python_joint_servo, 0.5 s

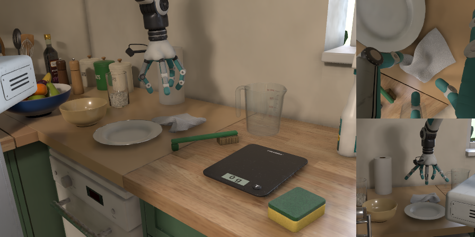R joints 36 41 94 -2 42 29, 530 -353 147, 2 -4 -100, 43 -90 5, 76, tips 0 -46 146, 113 -37 129, 28 37 147, -27 38 147, -110 -36 132. Torso joints 863. Camera -507 -408 390, 95 1 -32, -1 -100 -5
arm.servo_j([0.636, 0.724, 1.637, -0.034, 0.736, 0.510])
arm.gripper.move(0.076)
arm.move_thumb(0.000, -0.046, 0.146)
arm.move_index(0.113, -0.037, 0.129)
arm.move_middle(0.028, 0.037, 0.147)
arm.move_ring(-0.027, 0.038, 0.147)
arm.move_little(-0.110, -0.036, 0.132)
torso.move(0.863)

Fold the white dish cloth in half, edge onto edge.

arm.servo_j([0.598, 0.783, 1.540, -0.057, 0.783, 0.940])
arm.move_thumb(0.000, -0.046, 0.147)
arm.move_index(0.112, -0.036, 0.130)
arm.move_ring(-0.028, 0.038, 0.147)
arm.move_little(-0.113, -0.036, 0.129)
